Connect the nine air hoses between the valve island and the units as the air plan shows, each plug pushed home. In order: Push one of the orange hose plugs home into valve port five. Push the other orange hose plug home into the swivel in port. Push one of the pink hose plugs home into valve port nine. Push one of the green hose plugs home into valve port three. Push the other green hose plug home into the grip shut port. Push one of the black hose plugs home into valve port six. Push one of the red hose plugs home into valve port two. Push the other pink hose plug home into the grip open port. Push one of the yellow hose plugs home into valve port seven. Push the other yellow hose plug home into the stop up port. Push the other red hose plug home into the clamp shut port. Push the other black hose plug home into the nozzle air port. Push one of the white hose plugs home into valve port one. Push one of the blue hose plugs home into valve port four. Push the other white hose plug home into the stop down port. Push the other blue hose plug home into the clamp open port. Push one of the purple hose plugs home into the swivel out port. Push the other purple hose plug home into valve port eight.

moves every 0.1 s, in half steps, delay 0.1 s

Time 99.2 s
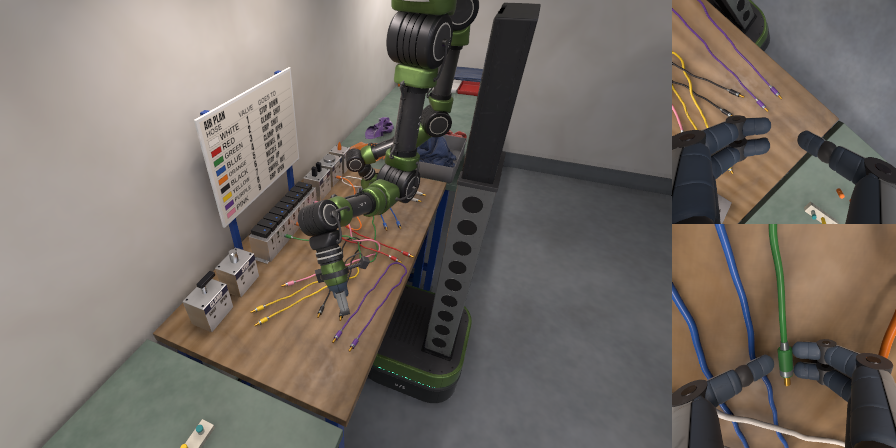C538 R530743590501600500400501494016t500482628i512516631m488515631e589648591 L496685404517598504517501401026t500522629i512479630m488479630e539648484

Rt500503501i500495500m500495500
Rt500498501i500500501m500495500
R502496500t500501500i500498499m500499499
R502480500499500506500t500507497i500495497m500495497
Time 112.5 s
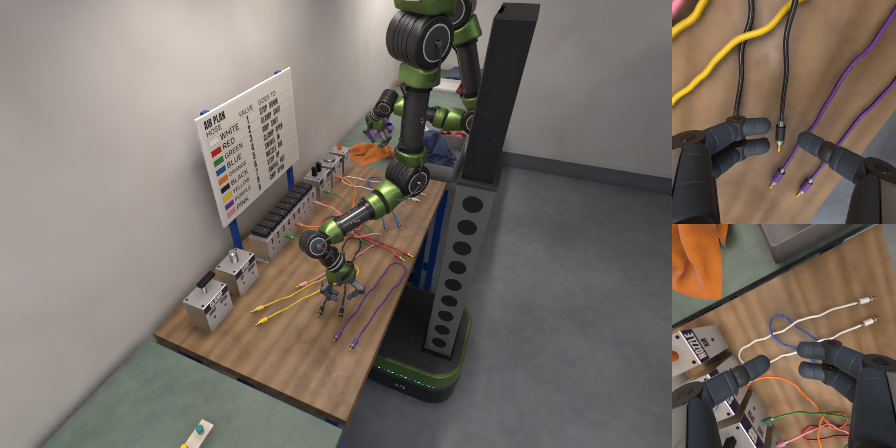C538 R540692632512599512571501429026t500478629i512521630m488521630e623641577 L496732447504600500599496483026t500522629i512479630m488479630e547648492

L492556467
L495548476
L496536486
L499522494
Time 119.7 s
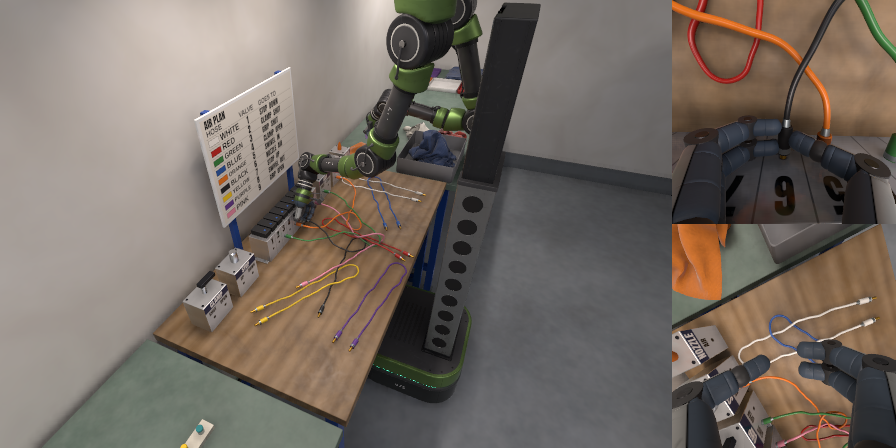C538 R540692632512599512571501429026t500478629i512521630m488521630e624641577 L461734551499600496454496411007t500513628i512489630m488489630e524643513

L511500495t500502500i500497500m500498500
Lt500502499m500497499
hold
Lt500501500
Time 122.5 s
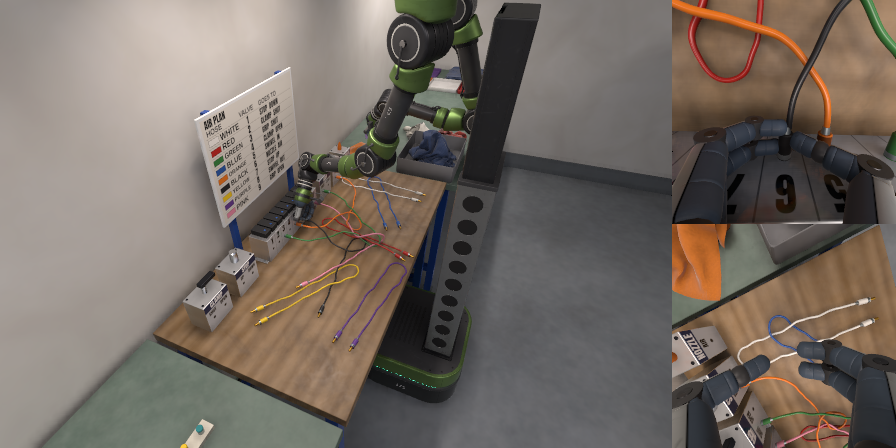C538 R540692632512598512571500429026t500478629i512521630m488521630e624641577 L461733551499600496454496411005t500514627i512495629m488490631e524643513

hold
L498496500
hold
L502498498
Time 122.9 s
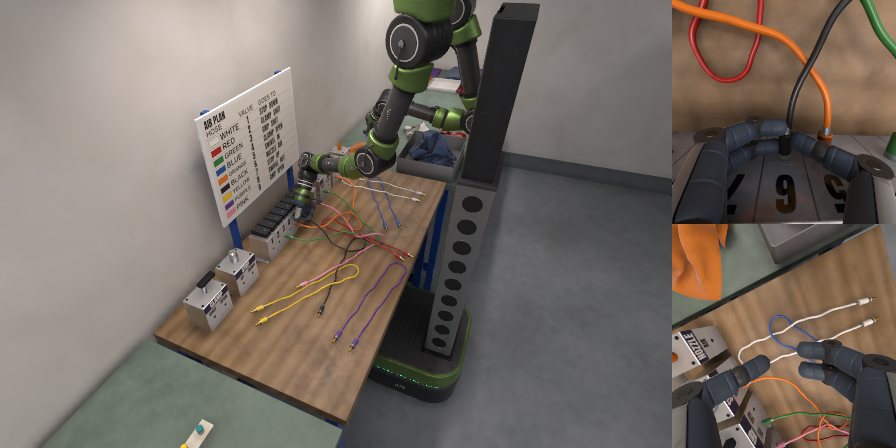C538 R540692633512598512571500429026t500478629i512521630m488521630e623642577 L461733551499600496454496411005t500514627i512495629m488490631e525644513

hold
hold
hold
R500482496500512498500 Lt500489494
R496460499497526494500 L502496498t500492496i500505497m500509495
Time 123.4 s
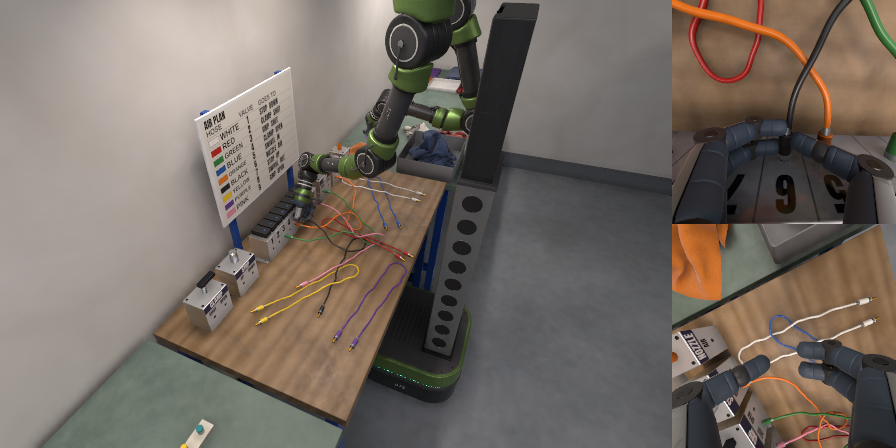C538 R540692633512598512571500429026t500478629i512521630m488521630e623642577 L461733551499600496454496411005t500514627i512495629m488490631e525644512

R486424502497544494500 L502484500t500500499i500495500m500499498
R481394506500556496500 L504466500500494502500t500507502i500490500m500491499
R477372507500566502500 L514444498502482502500t500508502i500489500m500489499
R478366505503570506500 L526430495504468503500t500508503i500488501
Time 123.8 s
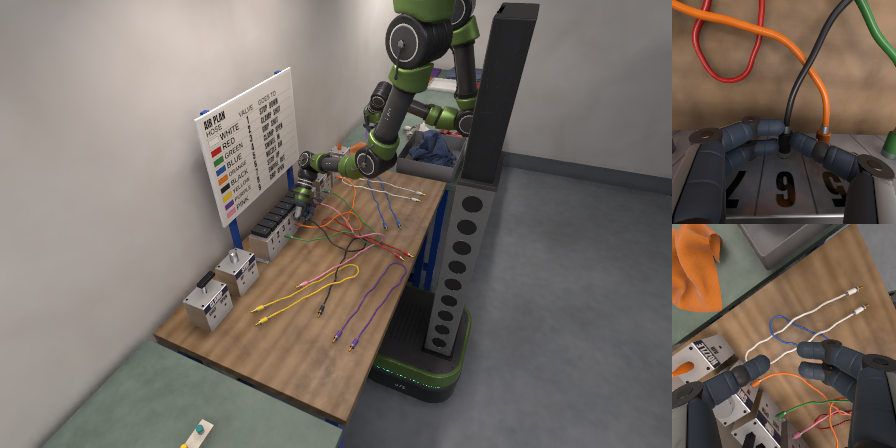C538 R538683633516598509556498417026t500478629i512521630m488521630e617644581 L461732551499600496454496411009t500515627i512490630m488488630e525644512

R482384502502564504500 L547430488513450504500m500495501
R488414499502550502500 L563438484521434506500t500501501
R494448499500532500500 L574450479531420508500i500498500
L578458476537410510500
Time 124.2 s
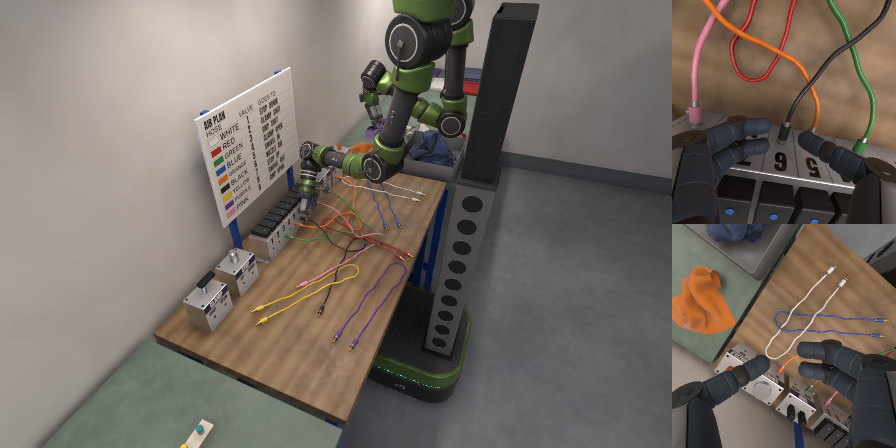C538 R535664634516599504525500403026t500478629i512521630m488521630e603648587 L466721551496600501476500403026t500522630i512479631m488479631e531646506

L578460478546400511500
L578460480550392512500
L582458480547384506500
L588458479542378497500
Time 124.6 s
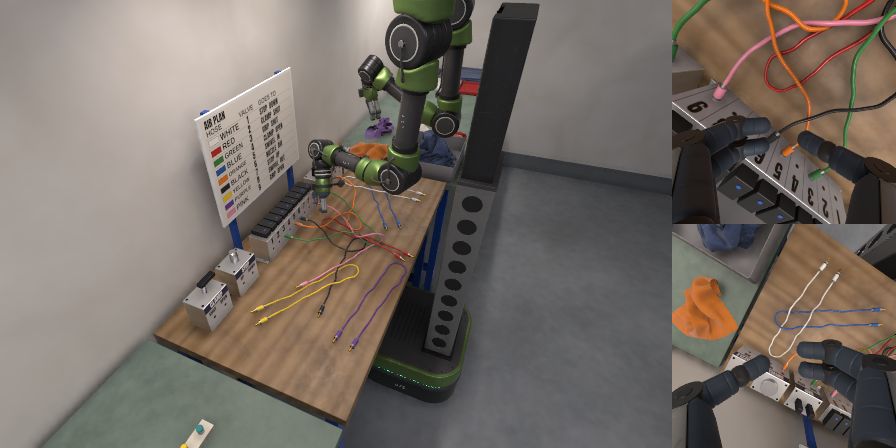C538 R534661634516599503518500402026t500478629i512521630m488521630e599648589 L478715548484597520527523407026t500522630i512479631m488479631e543648493

L591456483535374486500
L591456485527372476500
L587456487518374468500
L583458486511378458500
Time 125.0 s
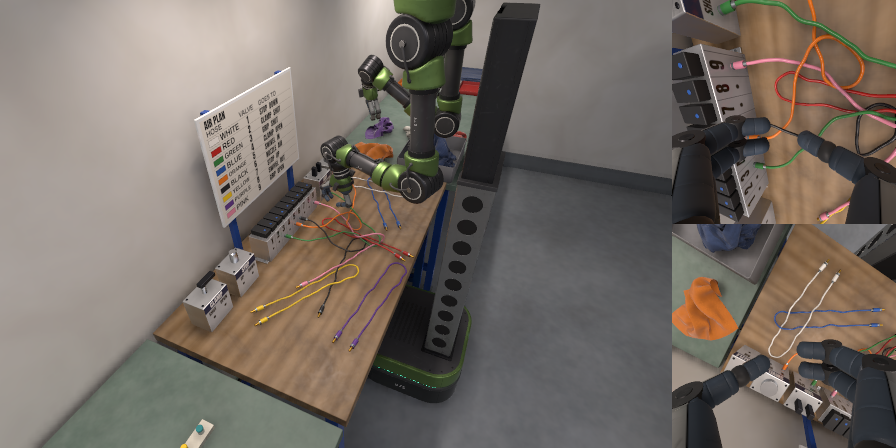C538 R534661634517599503518500402026t500478629i512521630m488521630e599648589 L492708546471593524579537451026t500522630i512479631m488479631e556647481

L579458484503384455500
L574456483496392454500
L574456483495396456500
L574456483495400458500
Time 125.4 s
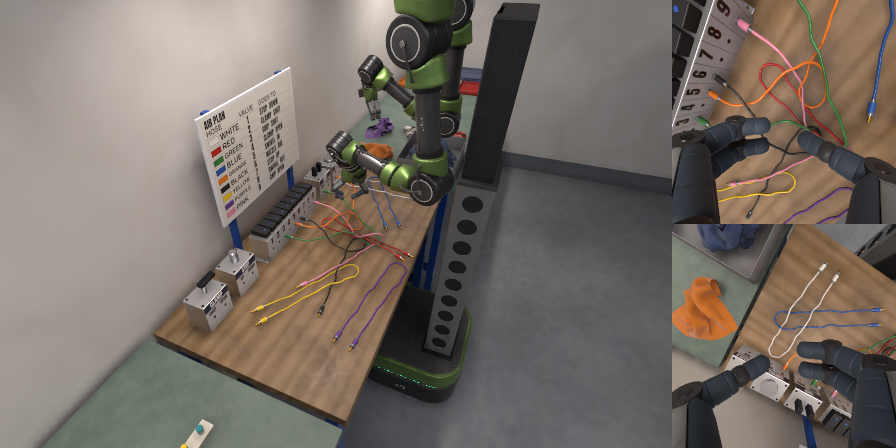C538 R534661634517599503518500402026t500478629i512521630m488521630e599648589 L505701543481598510598518512026t500522630i512479630m488479631e561646476

L574458483496404464500
L572458483498410470500
L561466486500424480500
L547474488501440490500
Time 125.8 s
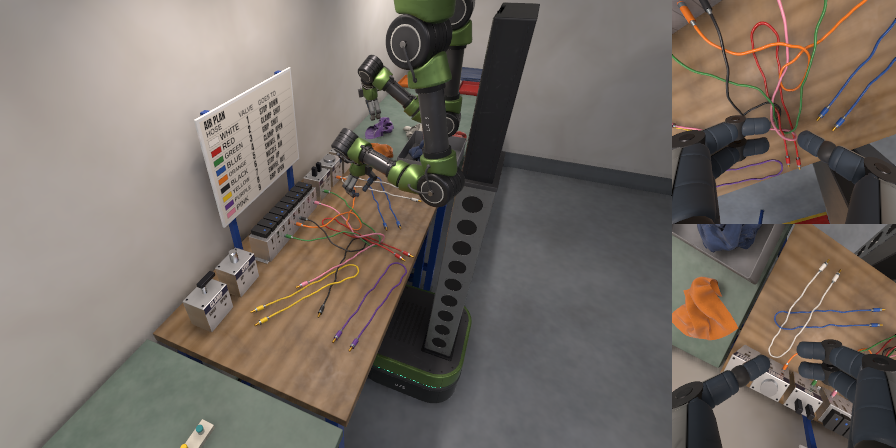C538 R534661634517599503518500402026t500478629i512521630m488521630e599648589 L516694541498600502579500561026t500522630i512479631m488479631e568643471

L530484494501464496500
hold
L506496499502494500500
hold
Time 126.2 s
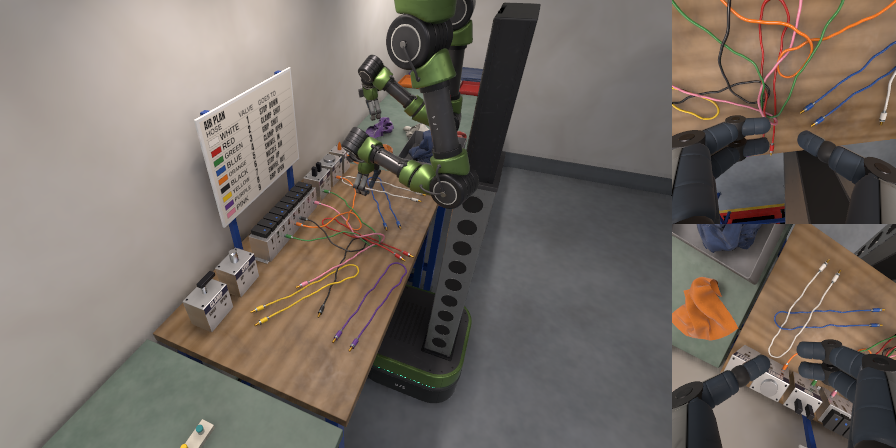C538 R535661634516599503518500402026t500478629i512521630m488521630e599648589 L522691539502600502561497579026t500522630i512479630m488479631e573640465

hold
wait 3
L502500498
L502502498
hold
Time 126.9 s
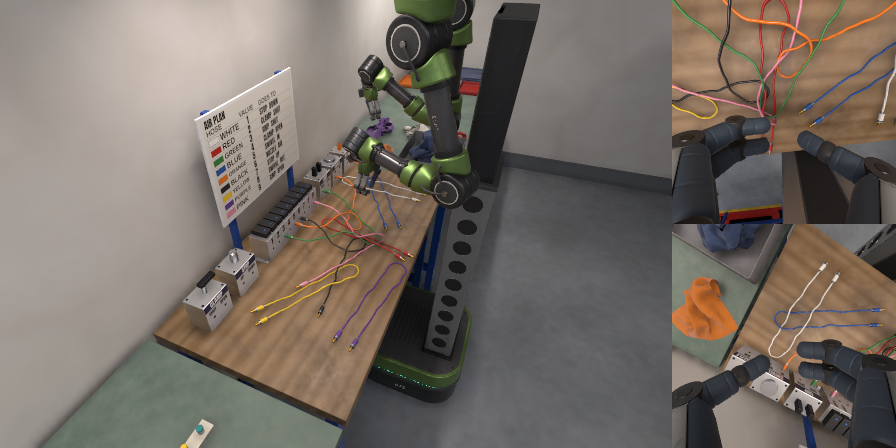C538 R534661634517599503518500402026t500478629i512521630m488521630e599648589 L522691539502600503560496580026t500522630i512479630m488479631e574640465

L502500498
hold
hold
B497502500
B488509500
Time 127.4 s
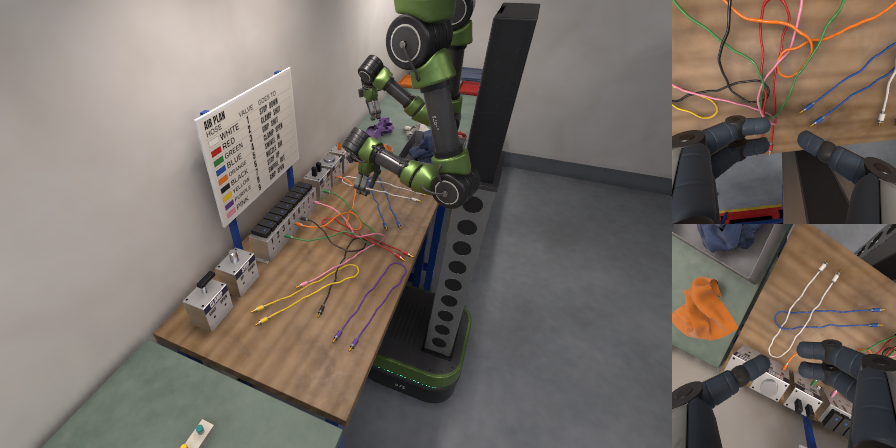C538 R534661634517599503518500402026t500478629i512521630m488521630e599648589 L522691539502600503560496580026t500522630i512479630m488479631e574640465

B475518500
B463527500
R510492483502500500500 B456532500
B453534500
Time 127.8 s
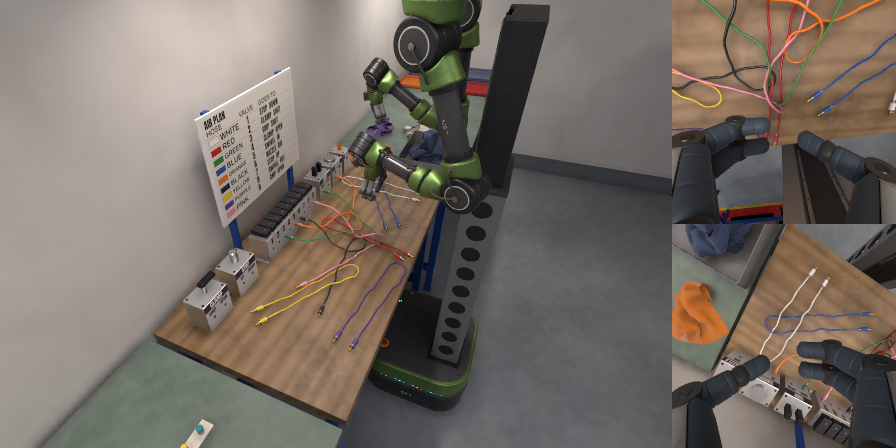C538 R541662623517599502518499402026t500478629i512521630m488521630e605648579 L529691528502600502560497580026t500522630i512479630m488479631e580639455

B456531500
B464526500
B477517500
B490507500
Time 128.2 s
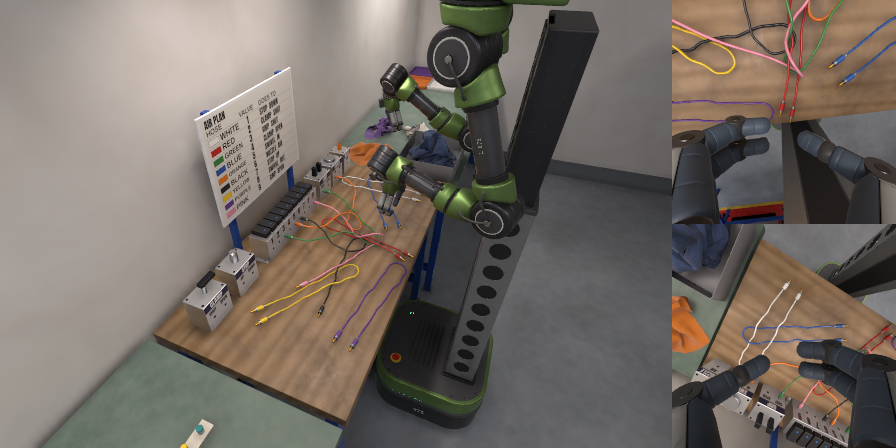C538 R553660601517599504518500402026t500478629i512521630m488521630e615648560 L541690507502600504560496580026t500522630i512479630m488479631e590640436

hold
R493504511
hold
hold
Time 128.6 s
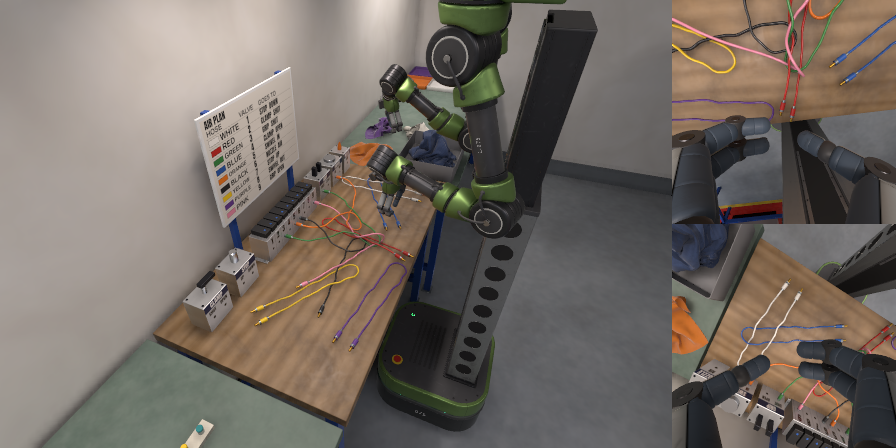C538 R552662603517598502518499402026t500478629i512521630m488521630e616648557 L540691508502600503560497580026t500522630i512479630m488479631e591640433

hold
hold
hold
hold
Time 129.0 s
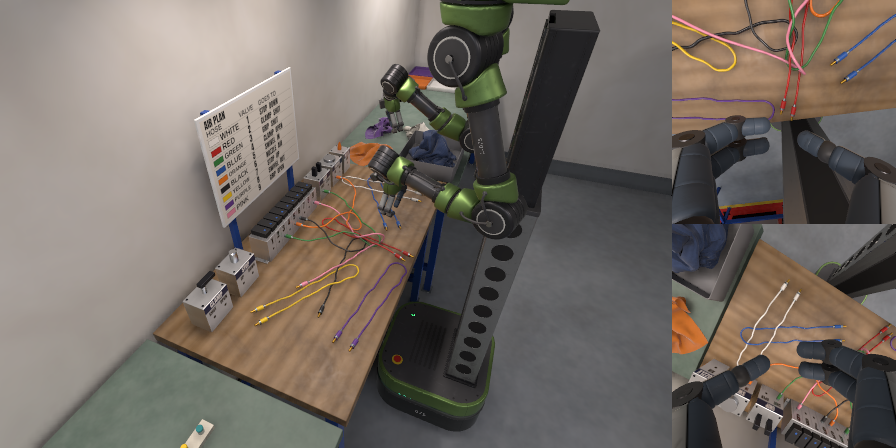C538 R552661601517599503518500402026t500478629i512521630m488521630e616648557 L541691507502600503560496580026t500522630i512479630m488479631e592640433

hold
hold
L502500500
hold
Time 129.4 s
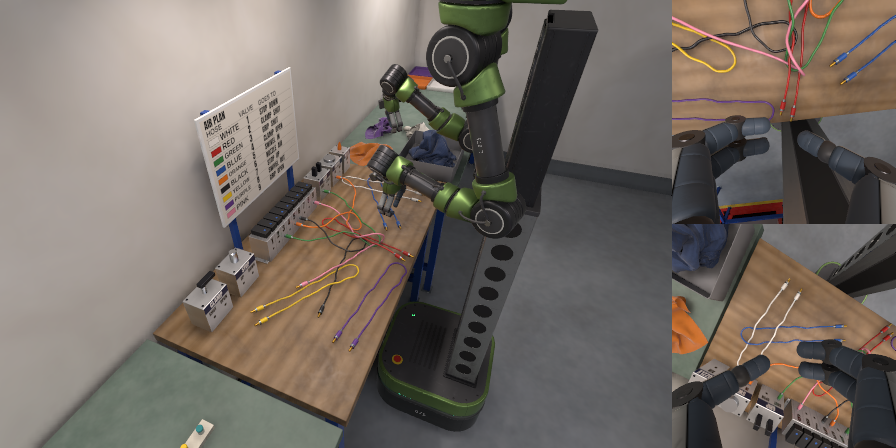C538 R552661602517598503518500402026t500478629i512521630m488521630e616648557 L540691508502600503560496580026t500522630i512479630m488479631e592640433

hold
R502502498 L502502498
R502512500e500514500 L500512500e500514500
R500530500e500530500 L500528500e500530500
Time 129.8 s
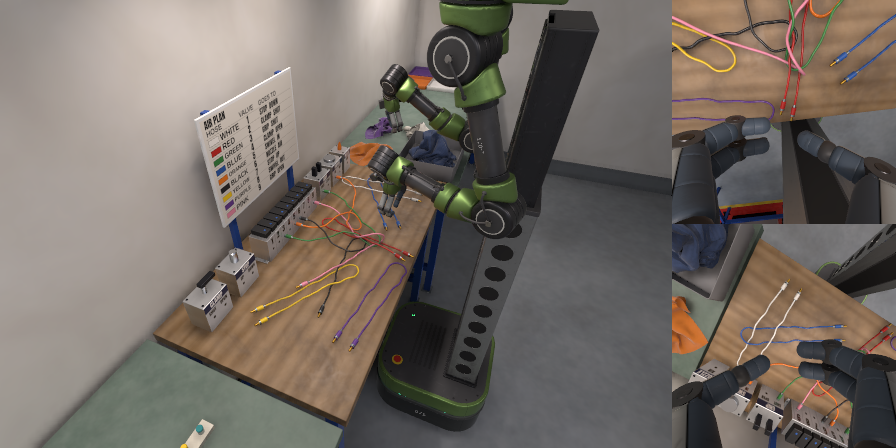C538 R552661602517599503518500402026t500478629i512521630m488521630e616648557 L540691507502600503560496580026t500522630i512479630m488479631e592640433

R502546500e500546500 L500546500e500546500
R502562500e504554500 L502562500e500554500
R502568500e506556497 L502568500e500556500
R502564500e504556498 L502564500e500556500
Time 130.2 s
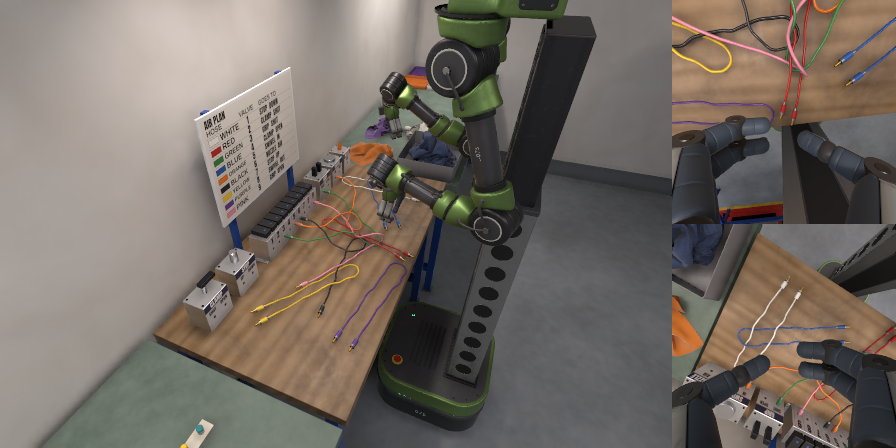C538 R552669602517598503518500402026t500478629i512521630m488521630e617654557 L540698507502600503560496580026t500522630i512479630m488479631e592645433

R500558500e502556500 L502558498e500556500
R500554500e500556500 L500554500e500556500
R500554498e500556500 L500554500e500556500
R502554498e500556500 L500554500e500556500
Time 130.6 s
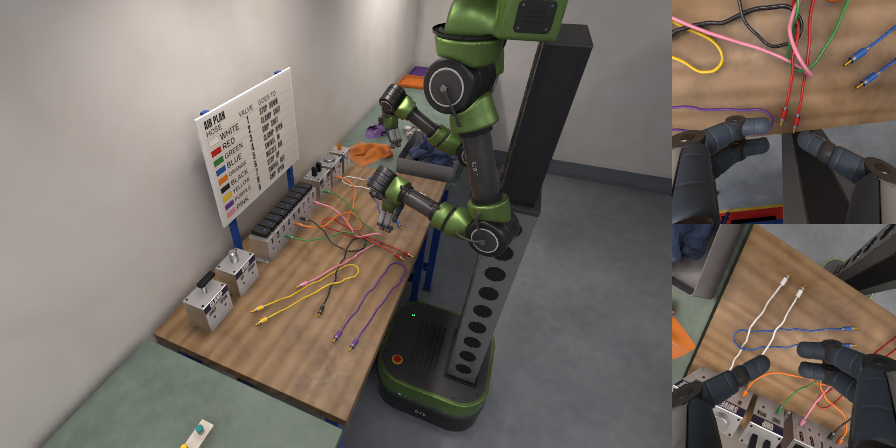C538 R552679602517599503518500402026t500478629i512521630m488521630e617663557 L540708507502600503560496580026t500522630i512479630m488479631e592654433

R502556498e500556500 L502556500e500556500
R502554500e500556500 L502554498e500556500
R502552500e498556500 L502552500e500556500
R502542500e492556503 L502542500e500556500
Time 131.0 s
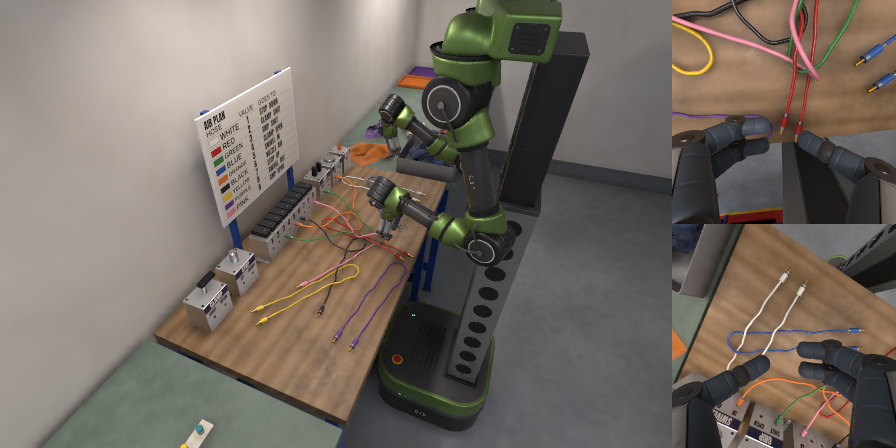C538 R552688602517598503518500402026t500478629i512521630m488521630e617672557 L540717507502600503560496580026t500522630i512479630m488479631e592663433

R502528500e492544503 L502530500e500544500
hold
hold
hold
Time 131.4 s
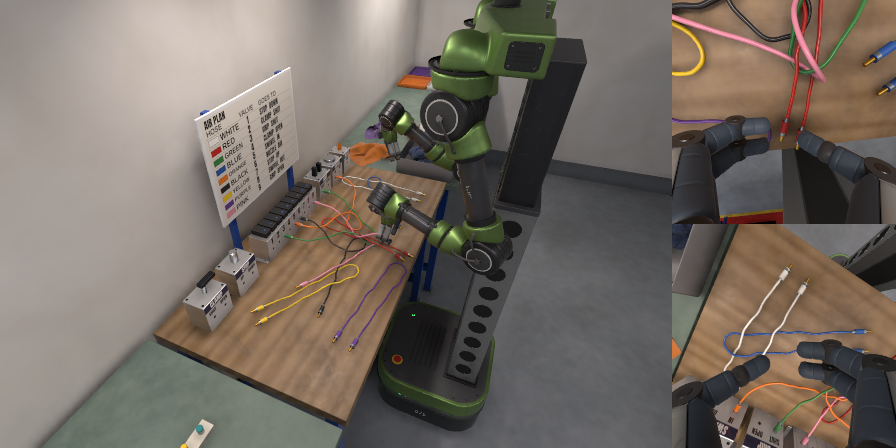C538 R552692602517599503518500402026t500478629i512521630m488521630e616679557 L540722507502600503560496580026t500522630i512479630m488479631e592671433

hold
L504506498498502502500t500495500i500505500m500505500
L507512495496504502500
L515526492493506505500t500498500i500502500m500502500
L521538489491510507500t500496498i500503499m500503499
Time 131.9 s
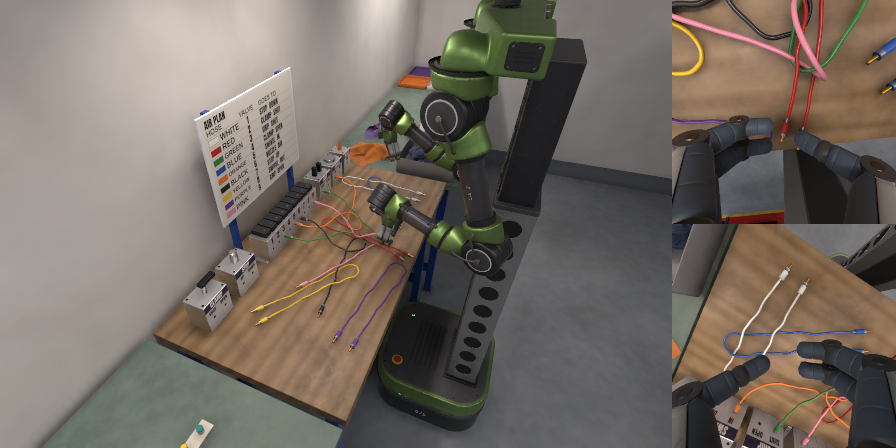C538 R552692602517599503518500402026t500478629i512521630m488521630e616679557 L541723507501600502561498579019t500518630i512482631m488482631e592671433

L527548487489512509500t500499500i500501500m500501500
L529552486487514512500t500497498i500502499m500503499
L529552486487514512500t500501500i500501500m500501500
L527550487487514512500
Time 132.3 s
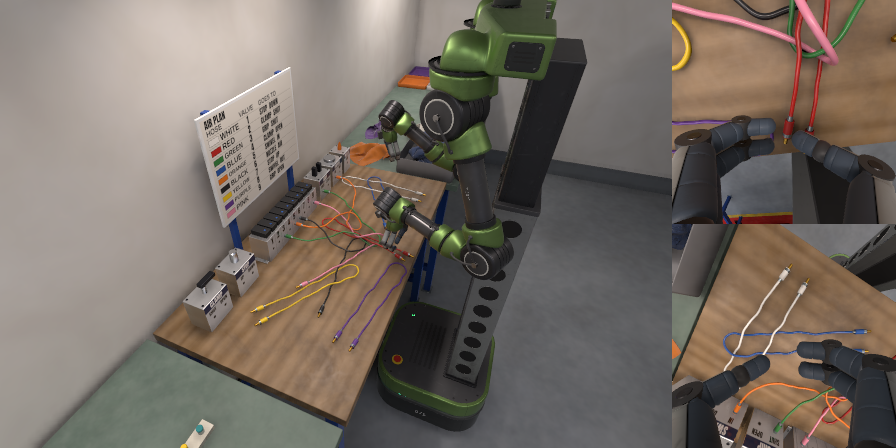C538 R552692602517599503518500402026t500478629i512521630m488521630e616679557 L545730505496600495566506575015t500516629i512484630m488484630e590670428

L523542489491510509500t500501501
L517532492495508507500
L511530495497504504500
L506532497
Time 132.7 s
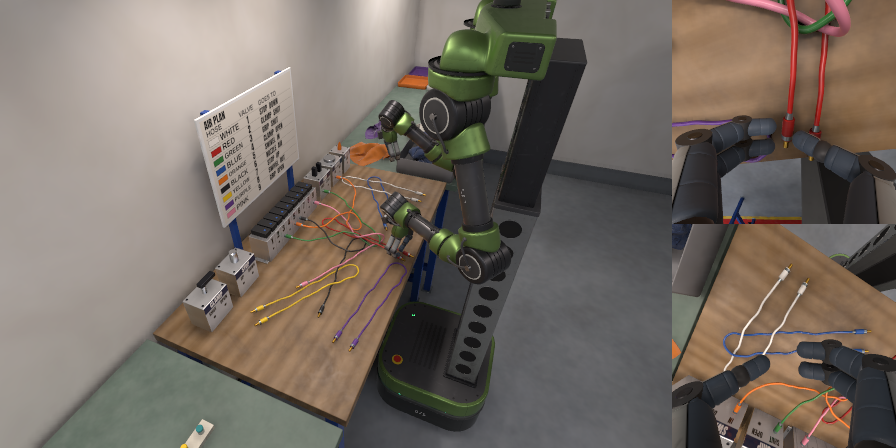C538 R552692602517599503518500402026t500478629i512521630m488521630e616679557 L548737503491599491570513570016t500517629i512484630m488484630e586669423

L502532500
L500526502
R500500500 L500518502
L502512500
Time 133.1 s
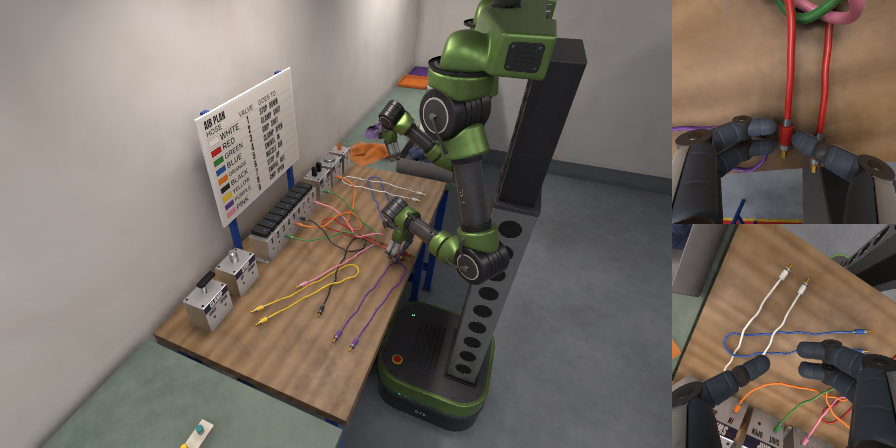C538 R552692602517599503518500402026t500478629i512521630m488521630e616679557 L548741503490599490570514570014t500516628i512484630m488484630e584669423

hold
L502508498t500504503
hold
Lt500505504
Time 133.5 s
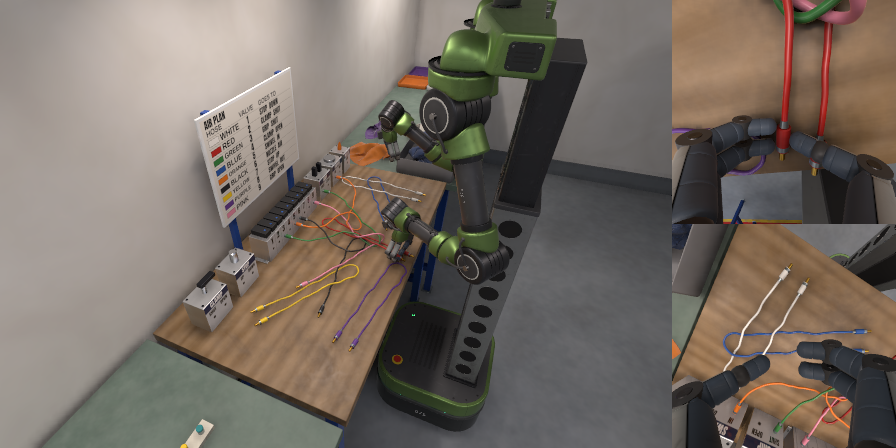C538 R552692602517599503518500402026t500478629i512521630m488521630e616679557 L548742503491599491570513570013t500514627i512484630m488484630e585669423

Lt500506504
hold
Lt500504503
hold
Lt500504504
Lt500505504
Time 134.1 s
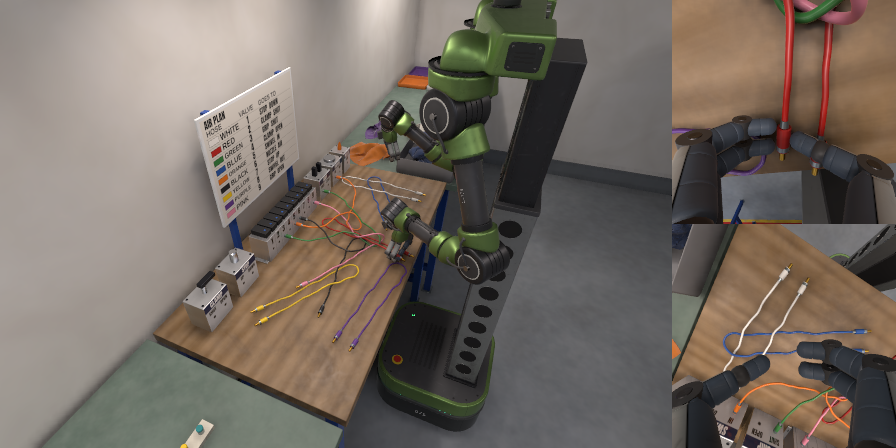C538 R552692602517599503518500402026t500478629i512521630m488521630e616679557 L548742503491599491570513570013t500514628i512484630m488484630e585669423

hold
Lt500506504
hold
Lt500506505
Lt500507505
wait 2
Lt500501501
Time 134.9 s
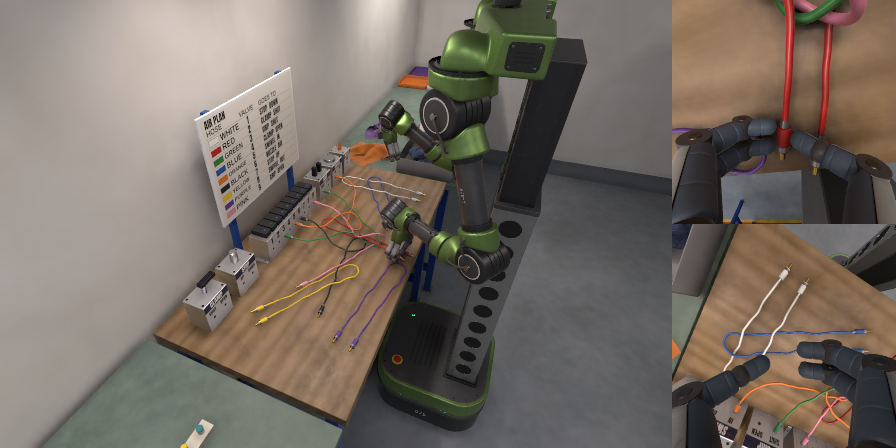C538 R552692602517599503518500402026t500478629i512521630m488521630e616679557 L548742503491599491570513570014t500515629i512484630m488484630e585669424

Lt500497498i500502499m500503499
Lt500492495i500506497m500506497
Lt500489493i500509495m500509495
Lt500491495i500509496m500508496
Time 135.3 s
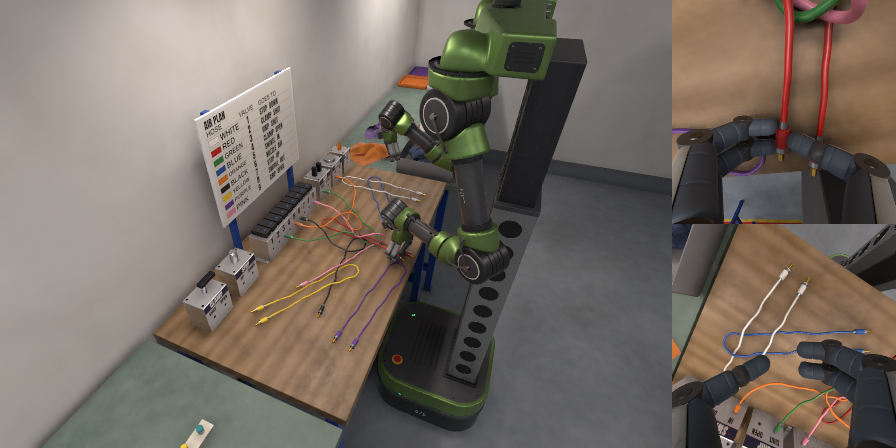C538 R552692602517599503518500402026t500478629i512521630m488521630e616679558 L548742503491599491570513570008t500511626i512485629m488486629e585669423

Lt500493497
Lt500494499
Lt500495499
Lm500507497
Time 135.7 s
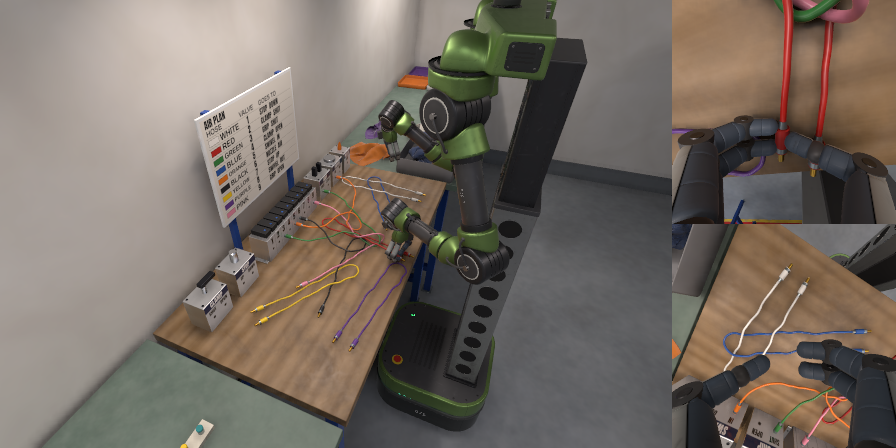C538 R552692602517599503518500402026t500478629i512521630m488521630e616679558 L548742503491599491570513570006t500509625i512486630m488487629e585669423

hold
Lt500496499i500507497m500506497
Lt500498500i500506497m500505498
Lt500500501i500504498m500503498
Lt500503503i500503499m500501500
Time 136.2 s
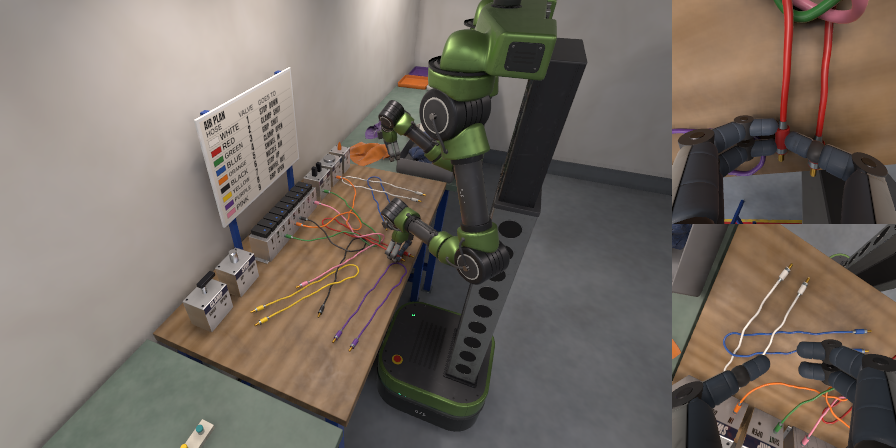C538 R552692602517599503518500402026t500478629i512521630m488521630e616679558 L548742503491599491570513570007t500510626i512486630m488487630e585669423

L502504498
Li500502499
L502502498t500500502m500502499
L498488500t500500501
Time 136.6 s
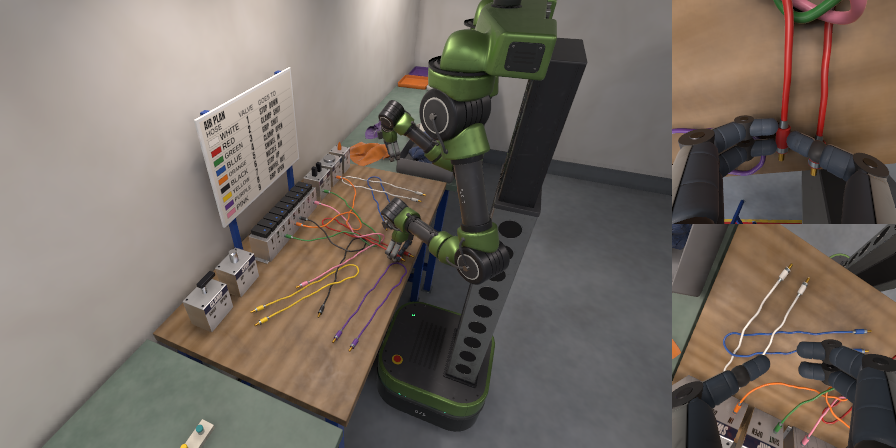C538 R552692602517599503518500402026t500478629i512521630m488521630e616679557 L548742504491599491570513570008t500511627i512486630m488486630e585669423

L493468505i500503499
L488428520t500499500
L486394530t500497499
L486388532m500502500
